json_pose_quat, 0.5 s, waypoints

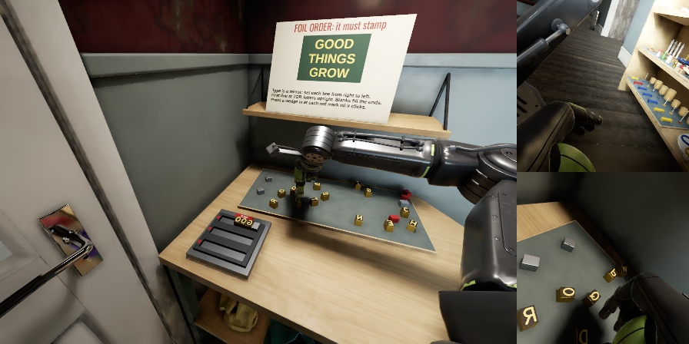R 507 -380 930, -1 0 -100, 85 -52 -1, 21, tips 15 21 124, 15 72 126, 6 43 74, -10 41 65, -21 39 59. L -62 380 401, -65 52 -56, 66 75 -7, 96, tips 15 12 123, 21 -106 124, 4 -106 125, -13 -107 122, -28 -104 102. Base. Head -26 31. Camera 101 -41 1298, 77 -38 -51, -44 -90 0
{"right": {"position": [0.507, -0.380, 0.930], "rotation": [0.003, -0.872, -0.489, 0.002], "gripper": 0.021, "thumb": [0.015, 0.021, 0.124], "index": [0.015, 0.072, 0.126], "middle": [0.006, 0.043, 0.074], "ring": [-0.010, 0.041, 0.065], "little": [-0.021, 0.039, 0.059]}, "left": {"position": [-0.062, 0.380, 0.401], "rotation": [0.447, -0.325, -0.822, -0.137], "gripper": 0.096, "thumb": [0.015, 0.012, 0.123], "index": [0.021, -0.106, 0.124], "middle": [0.004, -0.106, 0.125], "ring": [-0.013, -0.107, 0.122], "little": [-0.028, -0.104, 0.102]}, "base": [0.000, 0.000, 0.000], "head": [-0.452, 0.535]}

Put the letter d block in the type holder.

{"right": {"position": [0.507, -0.381, 0.913], "rotation": [0.000, -0.756, -0.655, 0.000], "gripper": 0.022, "index": [0.015, 0.073, 0.126], "middle": [0.006, 0.043, 0.073], "ring": [-0.010, 0.040, 0.066]}, "left": {"position": [-0.062, 0.381, 0.401], "rotation": [0.445, -0.324, -0.823, -0.139]}}
